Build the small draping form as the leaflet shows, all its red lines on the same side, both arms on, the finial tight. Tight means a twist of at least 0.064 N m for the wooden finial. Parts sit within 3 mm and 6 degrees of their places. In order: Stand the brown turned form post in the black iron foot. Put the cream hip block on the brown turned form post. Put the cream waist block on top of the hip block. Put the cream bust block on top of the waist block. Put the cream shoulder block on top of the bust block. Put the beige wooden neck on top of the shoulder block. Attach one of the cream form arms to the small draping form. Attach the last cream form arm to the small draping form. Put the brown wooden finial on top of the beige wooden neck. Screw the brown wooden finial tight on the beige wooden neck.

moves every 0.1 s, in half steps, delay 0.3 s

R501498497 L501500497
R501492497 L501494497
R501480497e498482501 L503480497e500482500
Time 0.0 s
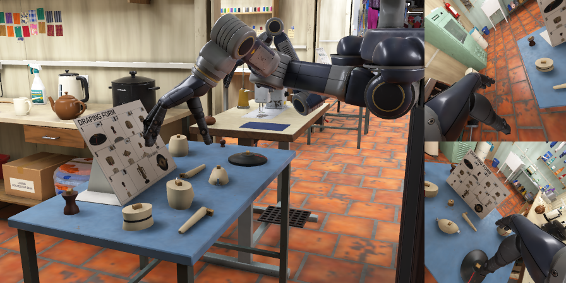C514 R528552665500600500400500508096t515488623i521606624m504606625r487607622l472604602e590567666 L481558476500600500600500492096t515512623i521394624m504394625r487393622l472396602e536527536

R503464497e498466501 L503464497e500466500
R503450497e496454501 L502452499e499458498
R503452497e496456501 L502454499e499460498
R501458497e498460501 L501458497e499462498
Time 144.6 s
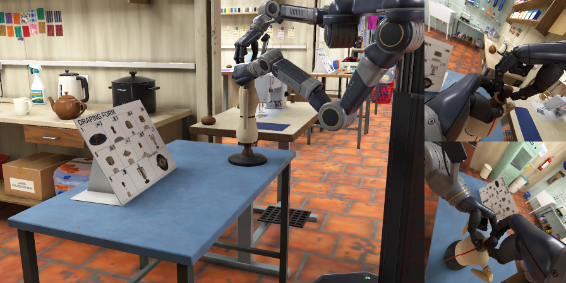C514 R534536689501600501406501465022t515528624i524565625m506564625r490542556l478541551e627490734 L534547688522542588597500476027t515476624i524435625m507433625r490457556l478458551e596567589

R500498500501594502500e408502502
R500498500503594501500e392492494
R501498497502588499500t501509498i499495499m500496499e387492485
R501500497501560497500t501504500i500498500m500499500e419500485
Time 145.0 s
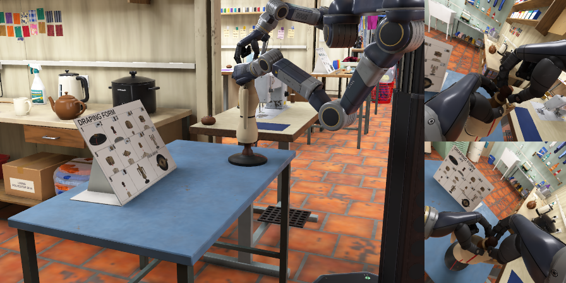C514 R534536689501600500404501529021t515528624i524565625m506564625r489543556l478542551e614493735 L534547688522542588597500476027t515476624i524435625m507433625r490457556l478458551e596567589

R502498499501524497500t500499500i500501500m500501500e464502493
R504500501501480497500t500499500i500503500m500503500e520516508
R504500501499438498500t500498499i500504500m500504500e563540519
R506500498500414500500t501497499i500505500m500505500e585564520
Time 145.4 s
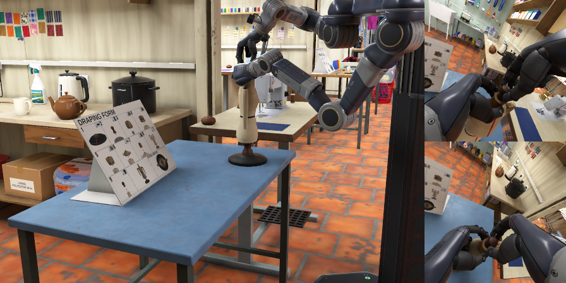C514 R534535689500600500432500573022t514527624i524564625m506564625r489543556l478542551e598492733 L533547688522542588597499476027t515476624i524435625m507433625r490457556l478458551e596567589

R504498499500406500500t500497500i500504500e582570512
R501500497500402500500e563576504
R501498497500402500500i500502500m500503500r500498504l500498504e540574499
R501498497499402503500r500499503l500499503e515566495
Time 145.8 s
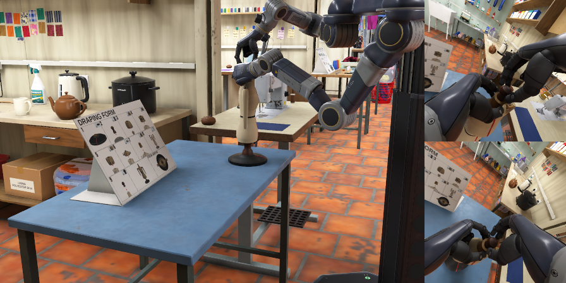C514 R534536689501600500406501534030t515524623i524569625m506569625r489543556l478542551e614503736 L534547688522542588597500476027t515476624i524435625m507433625r490457556l478458551e596567589

R502498499498400501500t501499500r500498507l501498506
R502498499500398500500r500500504l501500503
R501498497501398502500r500500504l500500503
R501500497501398502500r500500502l500500502e434508493
